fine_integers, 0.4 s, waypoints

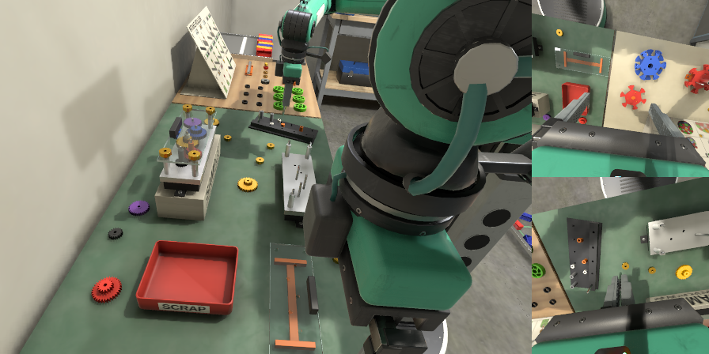R 435 -213 167, 0 0 -100, -1 100 0, 5. L 435 521 320, 0 0 -100, 0 100 0, 110. Base. Camera 519 657 552, -5 -79 -62, -99 -2 10
43518,-21290,16737,100,-31407,61,477,43530,52145,32042,0,-31395,22,11000,0,0,0

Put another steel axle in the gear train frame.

38815,-5706,16553,106,-31404,4,0,43514,52160,31998,0,-31405,16,11000,0,-1,3
